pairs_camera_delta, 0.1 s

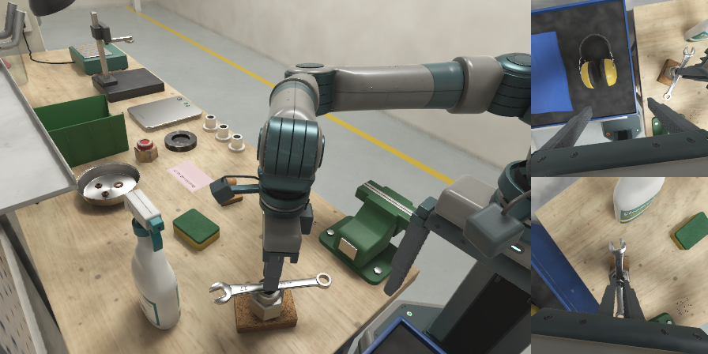R 9 168 575, -8 79 61, 0 -61 79, 15. L 203 166 379, -8 79 61, -64 -51 58, 128. Camera 597, 8 -79 -61

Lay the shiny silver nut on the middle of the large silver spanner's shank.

R: position x=-1 y=+6 z=+5 grip=-15 | L: position x=+0 y=+0 z=+0 rotation rx=+0.0 ry=+0.0 rz=+0.1
